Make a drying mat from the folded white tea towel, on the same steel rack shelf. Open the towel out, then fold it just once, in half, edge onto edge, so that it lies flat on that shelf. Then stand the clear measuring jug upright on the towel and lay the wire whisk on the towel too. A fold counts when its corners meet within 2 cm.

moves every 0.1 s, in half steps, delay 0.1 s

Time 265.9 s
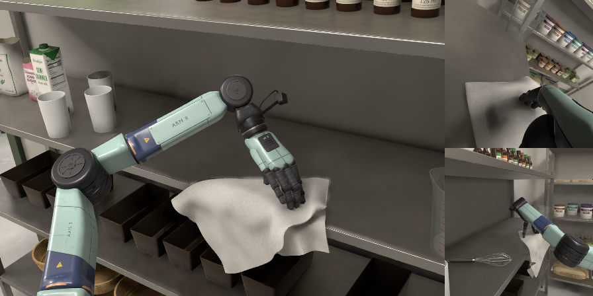C527 R520657497507600501555497417096t515491623i521606624m504606626r487607622l472605602e412637490

hold
hold
hold
R500514498502498501500m499499501
R499512494502490501500
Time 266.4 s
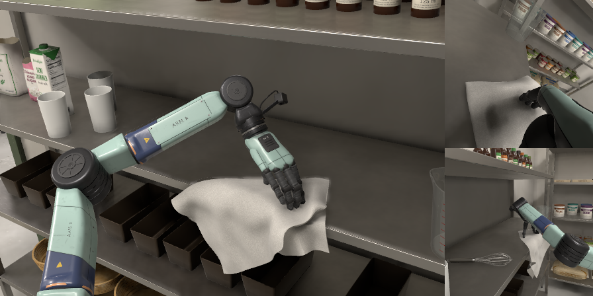C527 R520657497507600501555497417096t515491622i521606624m504607625r487607622l472605602e412637490

R496512491504478501500
R492510485504466501500m499499502
R490512484504458501500
R488512482504452501500
R488512482504450501500t499501500m501499501
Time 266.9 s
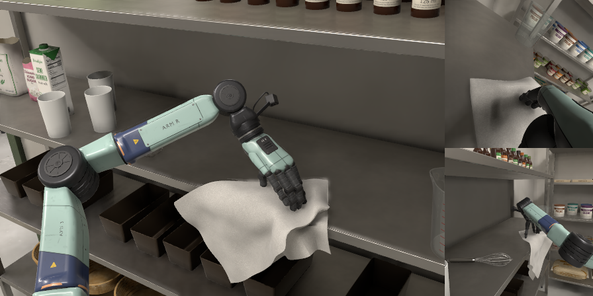C527 R519657495507600503569497428096t517491623i521606624m502607625r487607622l472605602e406634489

R487512480504450501500
R490512482504450501500t498501500m502498501
R493512487505450503500
R497512495505448503500
R500512502505448503500m502497501
